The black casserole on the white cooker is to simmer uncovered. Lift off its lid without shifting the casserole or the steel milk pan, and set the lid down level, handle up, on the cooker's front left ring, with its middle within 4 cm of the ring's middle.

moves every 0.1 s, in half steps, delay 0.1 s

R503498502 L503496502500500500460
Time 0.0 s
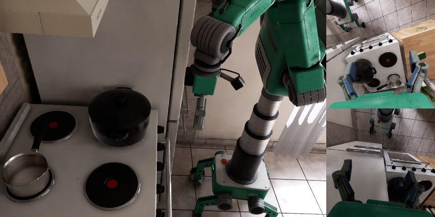C541 R562637516500600500491500400116e619546568 L533621392500600500491500400116e592550453

L495500511500500500460
L484506523499500502460
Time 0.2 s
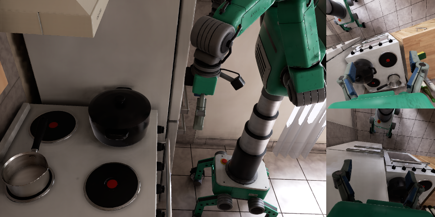C541 R562637516500600500491500400116e619546568 L533621393500600500491500400116e592550453

L468514543
L454520563501500503460
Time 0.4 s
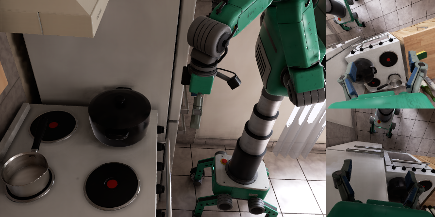C541 R562637516500600500491500400116e619546568 L529623396500600499491499400094e590551455

L442528577501500503475
L435532579
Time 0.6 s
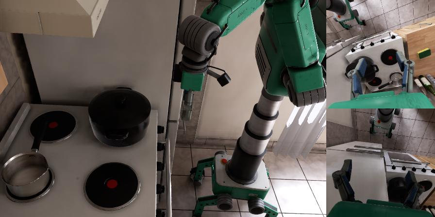C541 R562637516500600500491500400116e619546568 L523626404499600500491500400069e588553458

L433532580e456536533
L434532578e459534528
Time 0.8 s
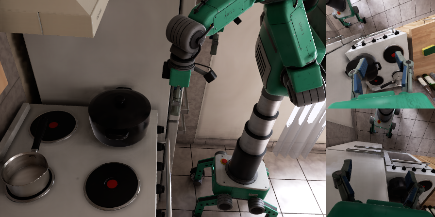C541 R562637516500600500491500400116e619546568 L516629412499600499491499400069e584556462

L435532577501500503500e467524509
L436532575e472516491
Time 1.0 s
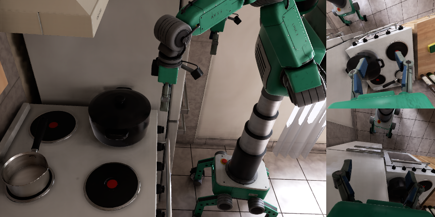C541 R562637516500600500491500400116e619546568 L509633420499600499491499400069e581559464

L437534573e470522491
L436536575502500504500e464526492
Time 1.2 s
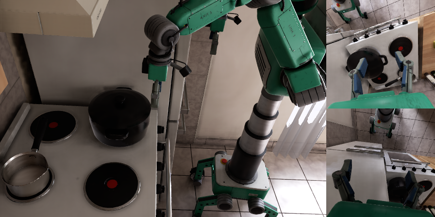C541 R562637516500600500491500400116e619546568 L502637428499600499491499400069e578561464

L435536577e461532497
L435532577e457540506
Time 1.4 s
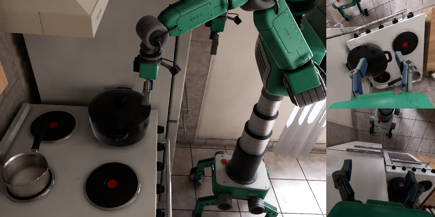C541 R562637516500600500491500400116e619545568 L495641436498600500491500400069e574564463

L435532577501500503500
L435534579e452552506
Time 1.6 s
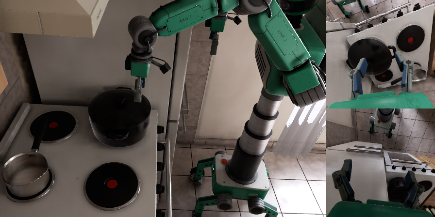C541 R562637516500600500491500400116e619545568 L488645443498600500491500400069e569569465

L438536576499500504500e453552497
L439536567e451560500
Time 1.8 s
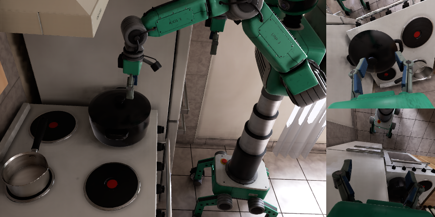C541 R562637516500600500491500400116e619545568 L481649452497600500491499400069e565574465

L448528554e456560504
L462520542501500503500e464550502
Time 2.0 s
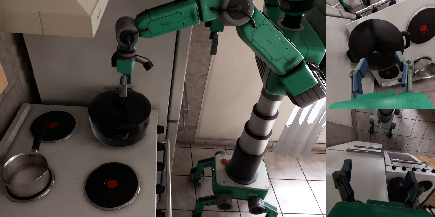C541 R562637516500600500491500400116e619545568 L475653458497600499491499400069e560580466

L479510524e478534500
L493502510
